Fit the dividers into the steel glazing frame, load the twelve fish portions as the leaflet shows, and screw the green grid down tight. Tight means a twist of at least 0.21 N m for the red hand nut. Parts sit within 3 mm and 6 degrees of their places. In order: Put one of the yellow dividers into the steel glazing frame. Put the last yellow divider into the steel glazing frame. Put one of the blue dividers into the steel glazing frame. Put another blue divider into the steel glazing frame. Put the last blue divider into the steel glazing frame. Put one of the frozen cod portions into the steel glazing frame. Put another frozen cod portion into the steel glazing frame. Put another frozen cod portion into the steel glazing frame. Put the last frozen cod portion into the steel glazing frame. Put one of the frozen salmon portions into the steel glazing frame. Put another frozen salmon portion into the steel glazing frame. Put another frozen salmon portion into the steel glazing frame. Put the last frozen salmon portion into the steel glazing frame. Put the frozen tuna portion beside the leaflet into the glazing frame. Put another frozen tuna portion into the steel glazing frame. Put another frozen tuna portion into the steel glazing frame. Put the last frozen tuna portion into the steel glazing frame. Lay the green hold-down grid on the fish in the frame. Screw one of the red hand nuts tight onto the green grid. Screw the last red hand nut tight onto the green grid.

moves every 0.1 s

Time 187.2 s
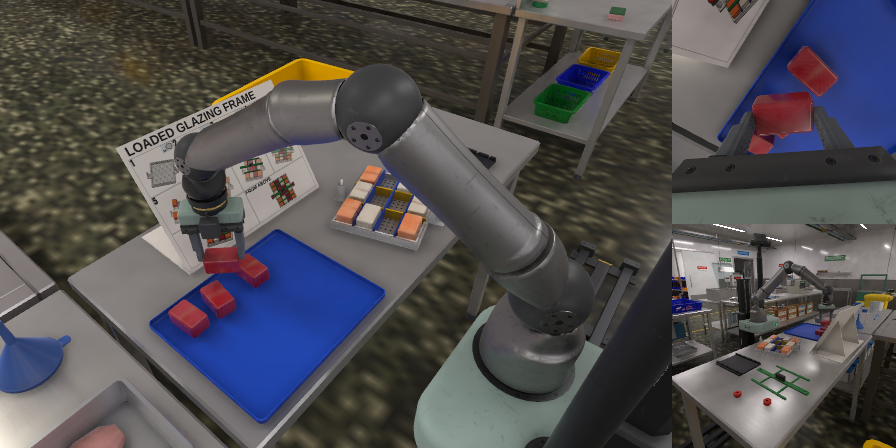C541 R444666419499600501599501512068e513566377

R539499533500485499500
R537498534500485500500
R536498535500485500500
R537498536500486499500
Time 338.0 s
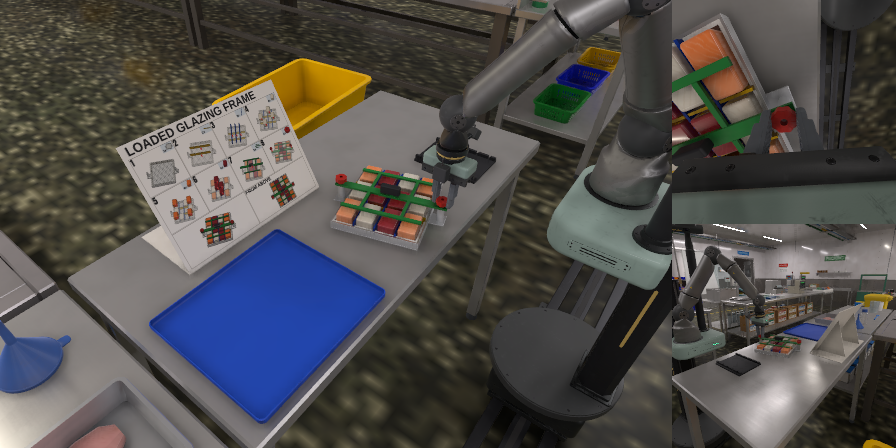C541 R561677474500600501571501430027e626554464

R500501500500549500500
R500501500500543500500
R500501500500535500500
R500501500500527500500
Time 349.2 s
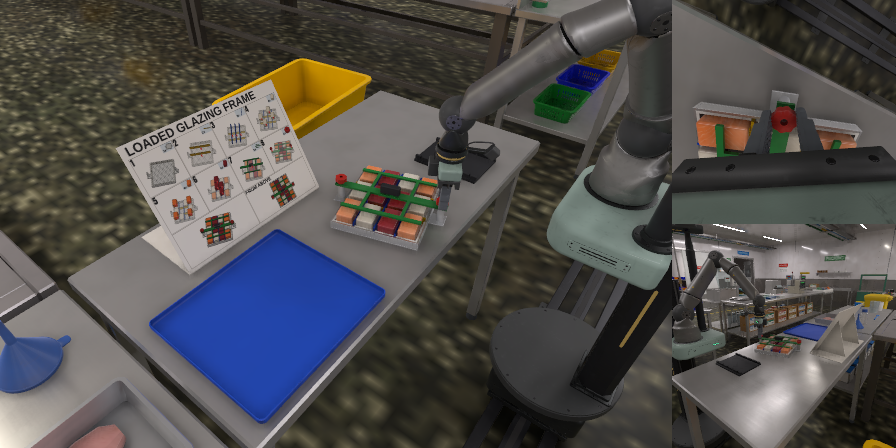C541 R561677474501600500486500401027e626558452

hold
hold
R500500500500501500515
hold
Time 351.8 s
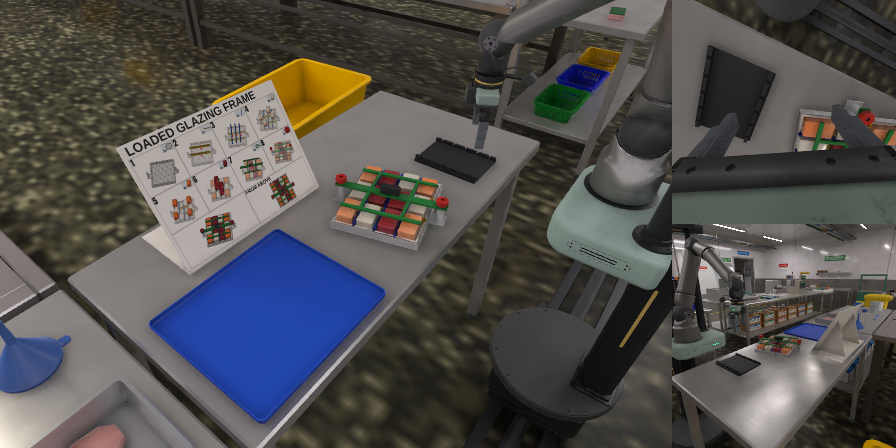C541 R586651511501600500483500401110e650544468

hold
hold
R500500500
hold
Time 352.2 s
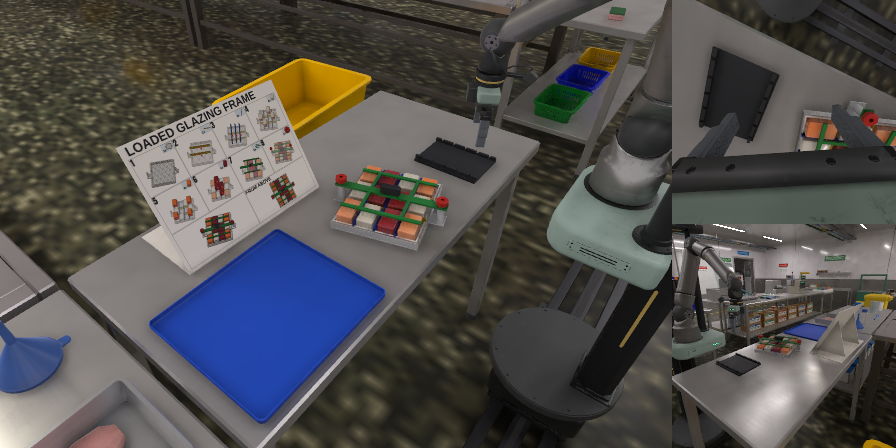C541 R586651512501600500483500401110e650544468

hold
hold
hold
hold
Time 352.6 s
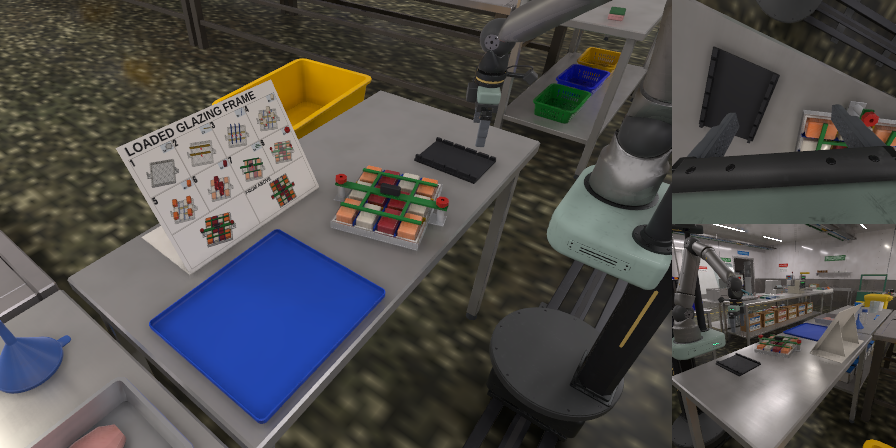C541 R586651512501600500483500401110e650544468

hold
hold
hold
hold
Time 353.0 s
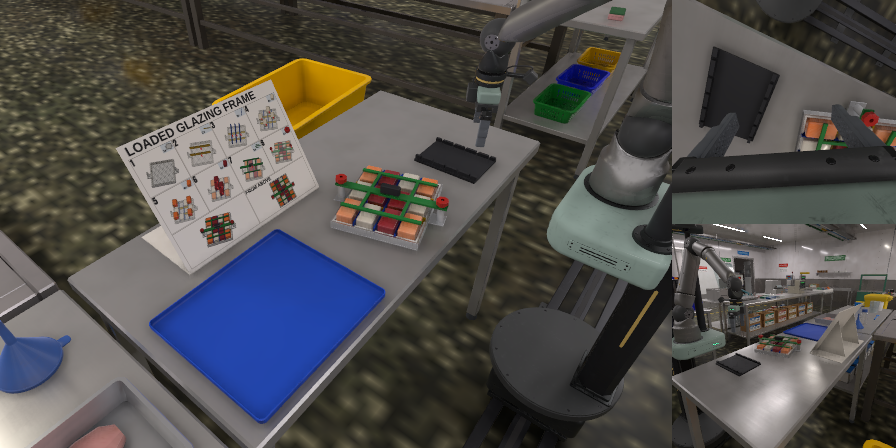C541 R586651512501600500483500401110e650544468

done
